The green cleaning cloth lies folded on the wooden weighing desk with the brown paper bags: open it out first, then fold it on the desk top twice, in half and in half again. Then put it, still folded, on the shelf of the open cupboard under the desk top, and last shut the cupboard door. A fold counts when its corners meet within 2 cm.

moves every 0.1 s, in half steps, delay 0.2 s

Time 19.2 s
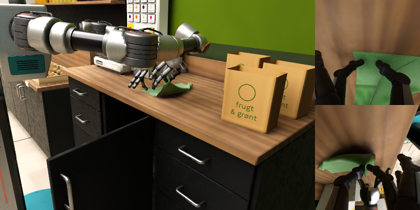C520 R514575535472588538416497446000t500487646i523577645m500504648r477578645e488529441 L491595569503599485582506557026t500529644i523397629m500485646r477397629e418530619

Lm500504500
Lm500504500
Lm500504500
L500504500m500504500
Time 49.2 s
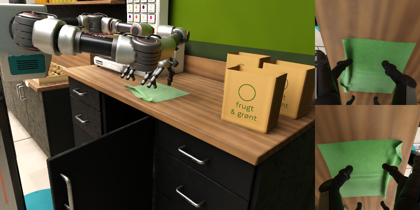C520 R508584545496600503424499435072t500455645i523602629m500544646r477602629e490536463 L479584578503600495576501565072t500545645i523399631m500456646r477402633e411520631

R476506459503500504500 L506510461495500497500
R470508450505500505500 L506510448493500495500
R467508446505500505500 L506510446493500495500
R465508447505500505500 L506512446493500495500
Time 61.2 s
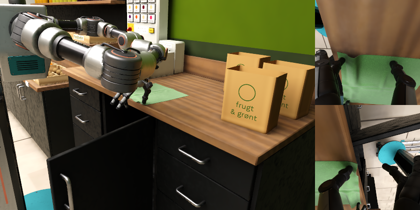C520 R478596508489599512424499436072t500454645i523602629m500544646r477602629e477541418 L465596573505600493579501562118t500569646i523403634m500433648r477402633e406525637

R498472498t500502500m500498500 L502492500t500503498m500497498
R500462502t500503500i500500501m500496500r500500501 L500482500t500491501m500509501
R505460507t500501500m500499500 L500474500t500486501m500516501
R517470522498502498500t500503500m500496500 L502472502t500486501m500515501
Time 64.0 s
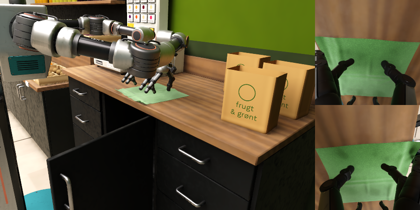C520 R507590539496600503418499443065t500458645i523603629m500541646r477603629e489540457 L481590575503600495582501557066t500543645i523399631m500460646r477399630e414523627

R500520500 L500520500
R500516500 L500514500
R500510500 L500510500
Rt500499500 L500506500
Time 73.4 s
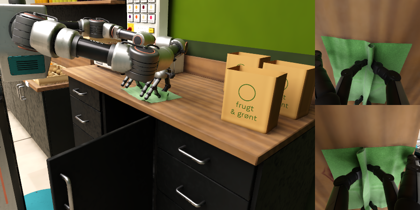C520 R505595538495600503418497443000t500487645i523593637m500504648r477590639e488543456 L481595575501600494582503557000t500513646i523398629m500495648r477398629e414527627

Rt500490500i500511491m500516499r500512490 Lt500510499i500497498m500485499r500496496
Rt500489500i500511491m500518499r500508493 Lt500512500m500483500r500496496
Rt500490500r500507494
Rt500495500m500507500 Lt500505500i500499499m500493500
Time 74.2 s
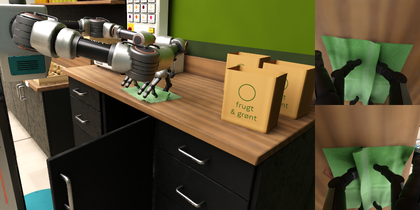C520 R505595538495600503418497443027t500477645i523602629m500522646r477603629e488543456 L481595575501600495582502557027t500523645i523398629m500478647r477398629e414526626

R489504492 L493504495
R493506495 L496506499
R498508498 L500508500
R500506500
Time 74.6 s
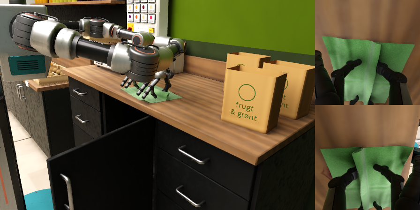C520 R504595537496600503418498443027t500477645i523602629m500522646r477603629e488543454 L481595574502600494583502556027t500523645i523397629m500478647r477397629e414526627

R500506500 L500506500
Rt500503500m500498500 Lt500498500m500503500
Rt500505500m500496500 Lt500496500m500505500
hold
Rm500496500 Lm500505500
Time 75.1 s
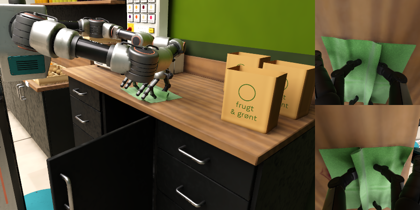C520 R504596537496600504418499443027t500477645i523602629m500522646r477603629e488543454 L481596574502600495583501556026t500523645i523397629m500478647r477397629e414527627

Rt500504500m500496500 L500504500t500496500m500505500
Rt500504500m500496500 Lm500505500
Rt500504500m500496500 Lt500496500m500505500
Rt500504500m500496500 Lm500505500
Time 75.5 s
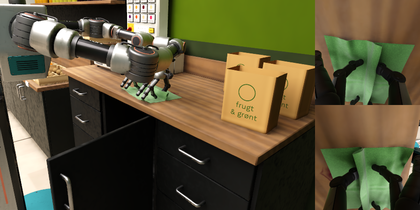C520 R504596537496600504418499443018t500481645i523602629m500517646r477603629e488543454 L481596574502600495583501556017t500519644i523397629m500484646r477397629e414527627

Rt500504500m500496500 Lt500497501m500505500
Rt500504500m500496500 Lt500497501m500505500
Rt500504500m500496500 Lt500496500m500505500
Rt500504500m500496500 Lt500496500m500505500
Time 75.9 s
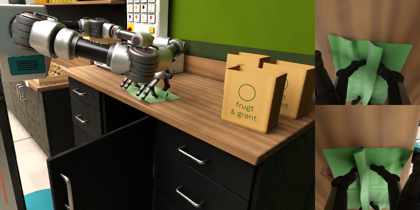C520 R504596537496600504418499443010t500485645i523602629m500513646r477603629e488543454 L481596574502600494583501556008t500516644i523397629m500489646r477397629e414527627

Rt500504500m500496500 Lt500495500m500505500
Rm500495500 Lm500505500
Rt500504500 Lt500496500m500505500
Rm500495500 Lt500498499m500504498
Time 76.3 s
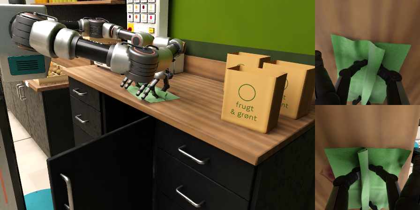C520 R504596537496600504418499443003t500488644i523602629m500509646r477603629e488543454 L481596574502600495583501556001t500512645i523397629m500494647r477397629e414527627

Rt500504500m500495500 Lt500492497i500503503m500511495r500502501
Rt500499500m500497500 Lt500487495i500506505m500518491r500505504
Rt500505498i500499501m500492496r500498502 Lt500486494m500520489r500506505
Rt500510496i500496503m500485493r500494505 Li500506505r500506505
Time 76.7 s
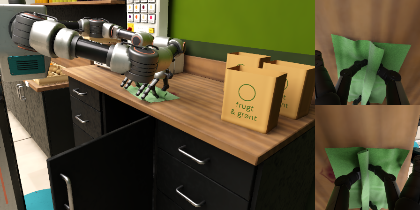C520 R504595537496600504418499443000t500489645i523602629m500507647r477603629e488543454 L480595574502600495583501556000t500512645i523398630m500495647r477399631e414527627

Rt500514494i500494505m500480490 Li500506505r500506505
Ri500494505r500494505 Li500507505r500506505
Ri500494505r500494505 Lr500507505
Ri500494505r500494505 Li500505503m500520490r500507504
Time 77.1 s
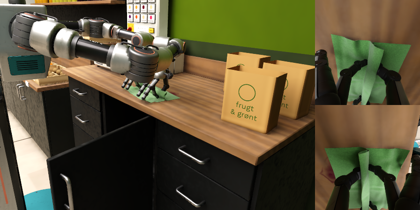C520 R504595537496600504418499443000t500490645i523599632m500507647r477598633e488543454 L481595574502600495583501556000t500512645i523405636m500495647r477406636e414527627

Ri500493505r500493505 Li500506504r500503502
R502506500498500502500i500493504 Li500507504r500504502
Ri500493504 L500506500500500502500r500505503
Ri500493504r500496502 Li500503501r500504502
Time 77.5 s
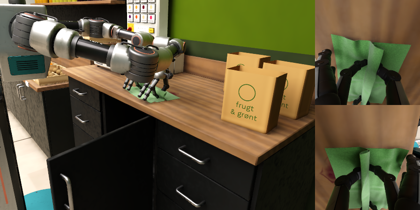C520 R504595537496600504418499443000t500490645i523592638m500506647r477591639e488543454 L481595574502600495583501556000t500512645i523412641m500495647r477412640e414527627

Ri500493504r500495503 Li500503501r500504502
Ri500493504r500495503 L500504500498500502500i500503501r500503501
Ri500493503r500495503 Li500504502r500503501
R500504500498500502500 Li500504502r500503501
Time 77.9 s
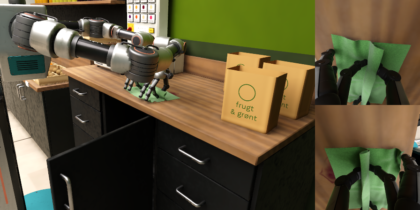C520 R504595537495600503418498443000t500490645i523583642m500506647r477586641e488543454 L480595574502600495583502556000t500512645i523418643m500495647r477417643e414526627

Lr500504502
Ri500499501
hold
hold
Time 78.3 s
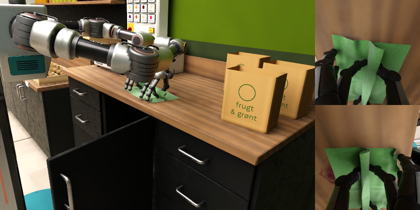C520 R504595537494600503418497443000t500490645i523578645m500506647r477582644e488543454 L480595574501600494583502556000t500512645i523422645m500495647r477421645e414527627

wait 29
R500490500498500502500 L500488500498502502500
R500474500 L498470500499502504500
R500454500498502502500m500481490 L496450499499502504500
R498440500497502505500 L491436495497502505500
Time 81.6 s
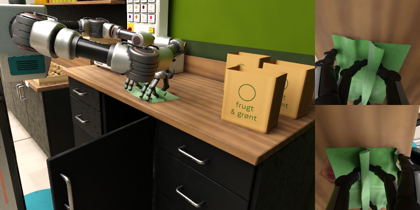C520 R504595537494600502418496444000t500490645i523578645m500506647r477582644e488543455 L480594574501600494583503556000t500512645i523422645m500494647r477423645e414526627

R493434497495500507500 L484432490495500507500
R489434494495498507500e507462507 L480432487495498507500
R484436490493494509500e507452503 L475436484495496509500
R477440485493492509500e506444497 L468442479494494511500
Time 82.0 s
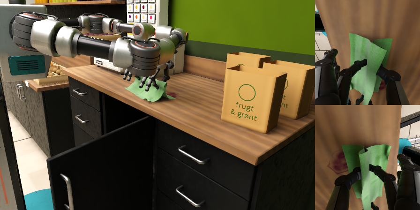C520 R503582536491600500417492444000t500490645i523578645m500506647r477582644e490537456 L478581573497600491583507555000t500512645i523422645m500494647r477423645e414520627

R468452479493492509500e505440491 L459456472494494511500
R459464472491492509500e501450482 L451470469493494509500e492488511
R452478467492492511500e496458474 L446484464491492509500e492494513
R448492462492492511500e496472472 L441494460491492509500e492502513
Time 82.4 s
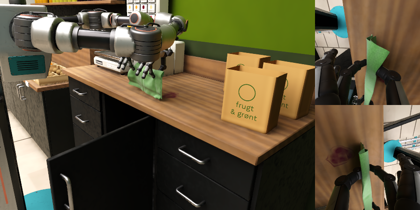C520 R498569533485599495421485441000t500490645i523578645m500506647r477582644e491525455 L471569568491599487580515558000t500512645i523422645m500494647r477423645e413515629

R445500460492494511500 L439500457493494509500
R445502460493494509500 L443500456493496509500
R450506463495496509500 L447504460493498509500
R456508466495498507500 L454508465495500507500
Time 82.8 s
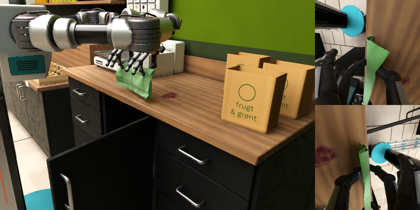C520 R486566525478597488426476438000t500490645i523578645m500506647r477582644e490520450 L458566559486597481576523561000t500511645i523422645m500494647r477423645e411515632

R465508473495500505500 L463508471495500505500
R475506480497500505500 L472506478497500505500
R486504490 L484504488
L495502497498500502500
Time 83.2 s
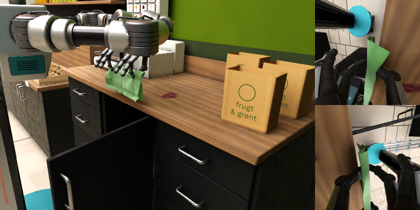C520 R476567517475595484428470437000t500490645i523578645m500506647r477582644e489521444 L447567551481596477574529561000t500511645i523422645m500494647r477423645e410517632

R500500500
R500500500
hold
hold
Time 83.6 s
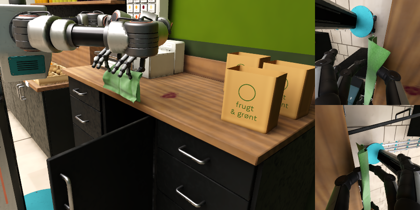C520 R474568516473595484429469437000t500490645i523578645m500506647r477582644e489522443 L445568550480595476573531561000t500511645i523422645m500494647r477423645e410518632

hold
hold
hold
hold
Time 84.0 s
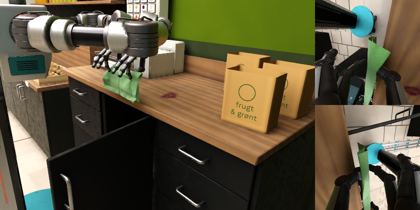C520 R474568516473595484429469437000t500490645i523578645m500506647r477582644e489522443 L445568550480595476573531560000t500511645i523422645m500494647r477423645e410518632

hold
hold
hold
hold
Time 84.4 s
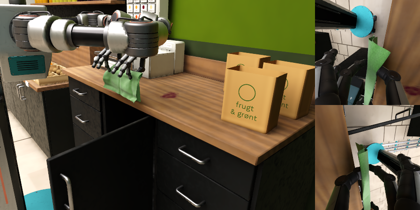C520 R474568516473595484429469437000t500490645i523578645m500506647r477582644e489522443 L445568550480595476573531560000t500511645i523422645m500494647r477423645e410518632

hold
hold
hold
hold
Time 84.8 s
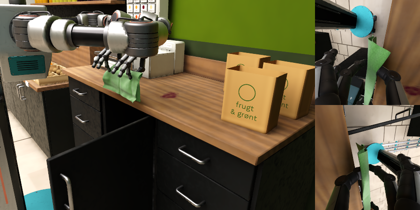C520 R474568516473595484429469437000t500490645i523578645m500506647r477582644e489522443 L445568550480595476573531560000t500511645i523422645m500494647r477423645e410518632

hold
R500520498 L498520498
R500540498 L498540498
R505548505498500502500 L507548505498502502500
R514550514497500505500 L516548514
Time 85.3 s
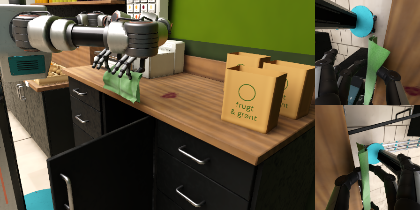C520 R474570516473595484429469437000t500490645i523578645m500506647r477582644e489523442 L445570550480595476573531560000t500511645i523422645m500494647r477423645e410519632

R530540526495500507500 L531542528495500505500
R544528538495500507500 L544530538493500507500
R549524543493500507500 L549524543493500507500
R549524543493500507500 L549522543493500507500
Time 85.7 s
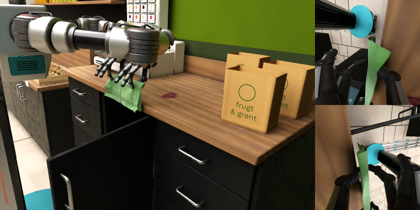C520 R478580518470594481430465438000t500490645i523578645m500506647r477582644e489527447 L449580553477594474573534559000t500511645i523422645m500494647r477423645e410526632

R549524543495498505500 L551522541495500505500
R549524543 L549522541499500504500
R549524541498500500500 L549524541498500502500
R549524541498500500500 L549524541498500500500
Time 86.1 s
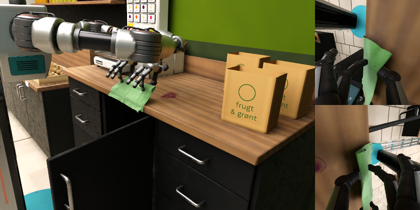C520 R489585528464590476433457440000t500490645i523578645m500506647r477582644e491530461 L460585562471591469571542557000t500511645i523422645m500494648r477423645e411530631

R549522543498500500500 L549522543500500500500
R549520543 L549520541
R547516539502500498500 L546516537
R540512534503500495500 L539512532
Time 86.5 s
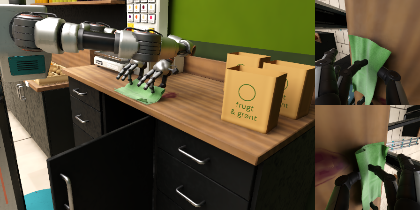C520 R500590537462589475434455440000t500490645i523578645m500506647r477582644e490532476 L471590572469589468570544556000t500511645i523422645m500494648r477423645e414533626

R533506527 L532508525503500495500
R525504520501500496500 L525504520
R512502512 L514502512
hold
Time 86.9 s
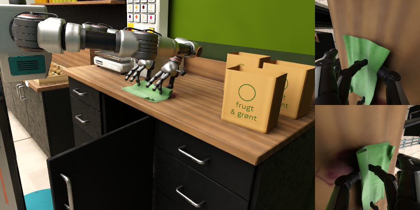C520 R509593545463590476433456440000t500490645i523578645m500506647r477582644e488532488 L480593579470590468570544556000t500511645i523422645m500494648r477423645e417534619

hold
hold
hold
hold
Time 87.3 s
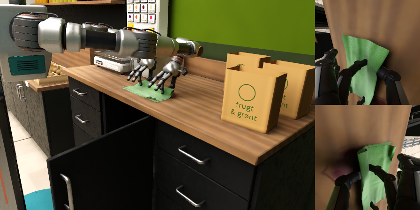C520 R510593546464590476432457440000t500490645i523578645m500506647r477582644e487532491 L482593581471590469571543556000t500511645i523422645m500494648r477423645e418534617

R502500500
R502498500502500498500t500511495i500502499m500483491r500501499 L500498500502500498500t500489495i500498499m500518490r500498499
R500496500503500495500t500501498i500511494m500495496r500509495 L500496500503500495500t500498497i500489494m500506495r500489494
R500496500505500495500t500490500i500514492m500510499r500516490 L500496500503500495500t500509499i500486492m500490498r500482489
R500496502t500485500i500518489m500516500r500515490 L502496502t500513500i500482489m500483499
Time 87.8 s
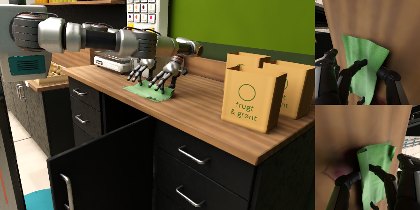C520 R511593546465591476432458440000t500490645i523578645m500506647r477582644e487532490 L482593581471591469571541557000t500511645i523422645m500494648r477422645e418533618

R507498507504500497500t500484500i500516489m500518500 L509498507504498497500t500515501i500484489m500481500r500487491
R519502515507500491500t500490500i500513491m500512500 L519502515509498491500t500509501m500488501r500490493
R528504524512502484500t500496500m500505500r500504496 L526502522514500484500i500493494
R535502529517502479500r500504496 L533502529517500479500r500495496
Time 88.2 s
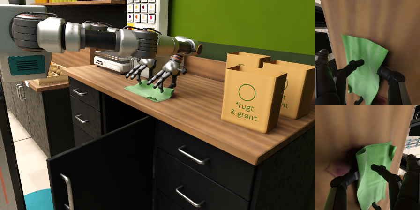C520 R511593547468592479431462439021t500480645i523595635m500519646r477597634e488531488 L483592581474592472572538558021t500521645i523404635m500482646r477406635e418532619

R535498531521502477500 L537498531519498477500
R533492527521502479500m500499500r500503498 L535490527519498479500
R525480520517500481500r500502498 L525478520517498481500
R514462510510500486500r500504496 L512462510512498486500
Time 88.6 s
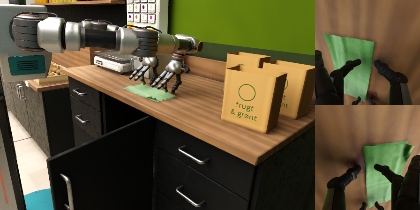C520 R519593554481598491426480436031t500475645i523601630m500524646r477598633e488530487 L490593588488598483576520562030t500525645i523398629m500477646r477398630e417528620

R505452505507500491500r500504497 L503452506507500491500r500498498
R502454502505502495500 L503456504503500495500
R502468500504502497500 L502470500504500497500
R502486502502500498500 L502486500502500498500
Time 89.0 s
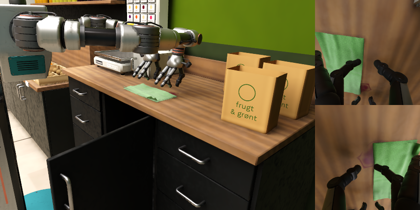C520 R523586557492600500424494435030t500475645i523601630m500523646r477601631e489526483 L494585591499600492576505564030t500525645i523397629m500477646r477399631e416521623

hold
hold
hold
R480506489 L483506484
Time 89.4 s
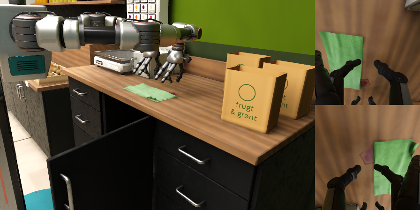C520 R523581557494600501424496435030t500475645i523601630m500523646r477603629e490524482 L494581591501600494576503564030t500525645i523397629m500477646r477399631e416519624

R460512478502500500500e507500452 L469510468502500500500
R449514469504500497500 L459514460504500497500
R440514467504500497500 L452514453
R436518465502500498500 L448516451502500498500
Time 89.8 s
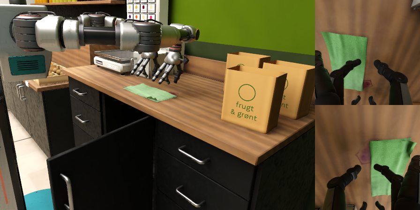C520 R519583555494600502424497435030t500475645i523601630m500523646r477603629e491524477 L491583588501600494576503564030t500525645i523397629m500477646r477399631e415519626

R436518465502500498500 L448518451502500498500
R438516467502500500500 L451518455502500498500
R443516468502500500500 L455518458502500498500
R458522476 L465522469
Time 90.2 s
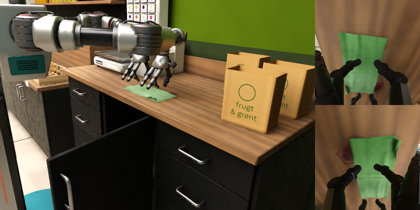C520 R505587547498600504424501435030t500475645i523601630m500523646r477603629e491525463 L479586577504600497576499564030t500525645i523397629m500477646r477399631e412518630

R473530484 L479528481
R486530490 L489530492
R497524492 L494526499
R506514487 L491514507
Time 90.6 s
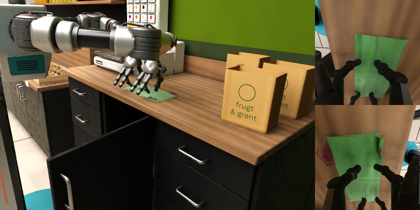C520 R495592542499600505424502435030t500475645i523601630m500523646r477603629e491528456 L472591570506600498576497564030t500525645i523397629m500477646r477399631e412520630

R513506482 L486504514
R517500479 L485500519
R517500479 L487500520
R517500479 L487500518
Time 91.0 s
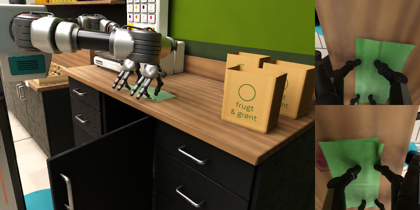C520 R496595539498600505424502435030t500475645i523601630m500523646r477603629e490529454 L469595571505600497576498564030t500525645i523397629m500477646r477399631e411521632

R519500479 L485500521
R517500477 L485500519
R515500477 L487500518
R515500479 L486500516
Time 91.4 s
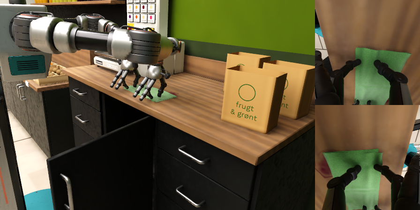C520 R500595534498600505424502435030t500475645i523601630m500523646r477603629e490529449 L466595576505600497576498564030t500525645i523397629m500477646r477399631e407521637

R511500482 L488500516
R506502489 L495502509
R504504497 L498504502
R502506500 L500506500
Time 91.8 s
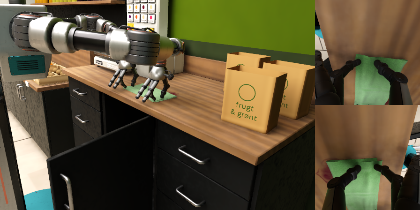C520 R503595530498600505424502435030t500475645i523601630m500523646r477603629e489529445 L463595579505600497576498564030t500525645i523397629m500477646r477399631e404521640

R500506500 Lm500500501
Rm500501501 Lm500500501
hold
L500506502
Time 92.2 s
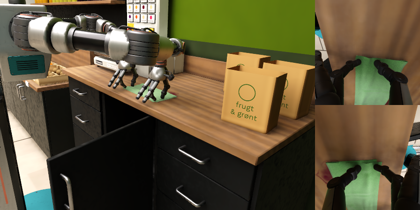C520 R503595529498600505424502435029t500475645i523601630m500522646r477603629e489529445 L463595580505600497576498564030t500525645i523397629m500478646r477399631e404521640

hold
R502504502 L502502502t500499500
R505490503m500502502 L502486502
R509478507 L500468502e496472503
R523480519497500505500e507486529 L499454506500500498500
R537490529493500509500m500499499 L500450512498500498500t500502500m500498500
R542496534491500509500 L502456528491500497500t500508500m500492500
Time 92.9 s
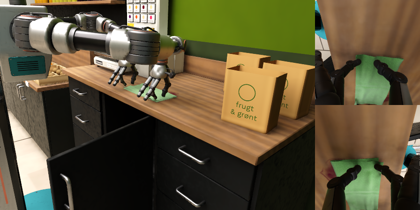C520 R505593530497600505424501435031t500475645i523601630m500524648r477603629e489529446 L463591580506600497576497564029t500524645i523397629m500477647r477399631e404518641

R539502532491498509500 L504462540487500494500t500514500m500487500
R533504527493498507500 L504466542487500492500t500517500m500484500
R523508519496500503500 L502470538489500494500
R514512510498500500500 L501476532491500495500
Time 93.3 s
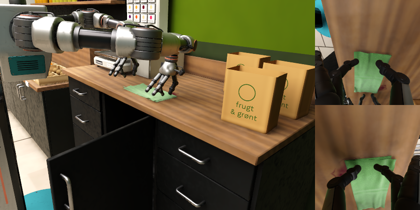C520 R514592537489599498425491435030t500475645i523601630m500523647r477603629e491527459 L464581587509599491576499565045t500532645i523397629m500469647r477399631e398514646

R507514503 L502482524491500495500
R502510502 L502490514
hold
R502502502
